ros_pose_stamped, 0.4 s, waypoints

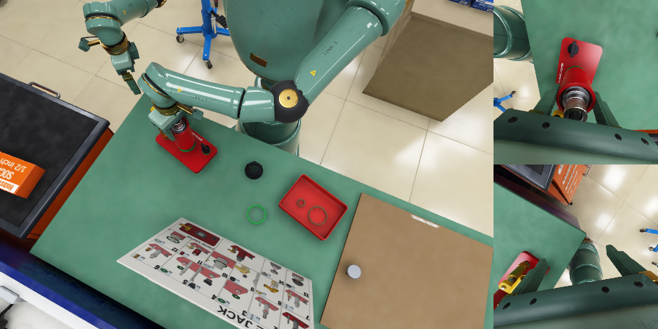R 390 -310 132, 0 0 -100, -60 -80 0, 110. L 448 -69 129, 0 0 -100, 100 -5 0, 60. Base. Camera 660 321 853, -30 -21 -93, -58 81 1
right_pose: {position: {x: 0.3898, y: -0.3103, z: 0.1320}, orientation: {x: 0.948, y: -0.317, z: -0.001, w: 0.001}}
right_gripper: {position: 0.1100}
left_pose: {position: {x: 0.4479, y: -0.0692, z: 0.1288}, orientation: {x: -0.725, y: -0.688, z: 0.000, w: 0.000}}
left_gripper: {position: 0.0598}
base: {forward: 0.0000, left: 0.0000, turn_left: 0.000}

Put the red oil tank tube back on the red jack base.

right_pose: {position: {x: 0.3898, y: -0.3104, z: 0.1319}, orientation: {x: 0.948, y: -0.317, z: -0.001, w: 0.001}}
left_pose: {position: {x: 0.4471, y: -0.0693, z: 0.1265}, orientation: {x: -0.725, y: -0.689, z: 0.000, w: 0.000}}
left_gripper: {position: 0.0538}
